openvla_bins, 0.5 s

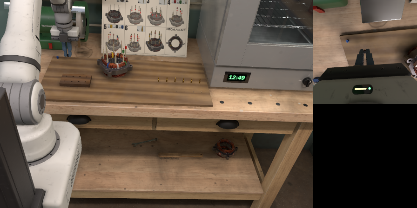R -393 -226 1351, -7 77 63, 100 4 7, 8. Base. Camera 767, 7 -77 -63

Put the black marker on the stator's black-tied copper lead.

202 91 94 128 128 128 1 128 128 128
